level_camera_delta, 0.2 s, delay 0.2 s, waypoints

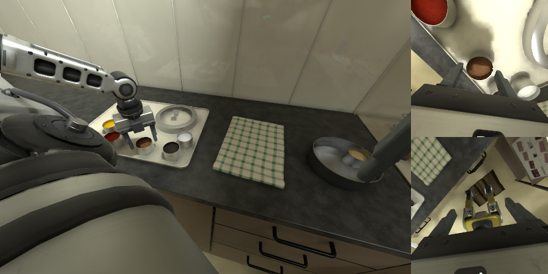R 204 125 46, 0 100 0, 70 0 -72, 110. L -222 390 395, 0 100 0, 87 0 49, 72. Base. Head 46 43. Camera 1305, 0 68 73, 100 0 0

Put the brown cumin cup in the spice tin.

R500500500 L500500500500500500497 B500500500 E497503
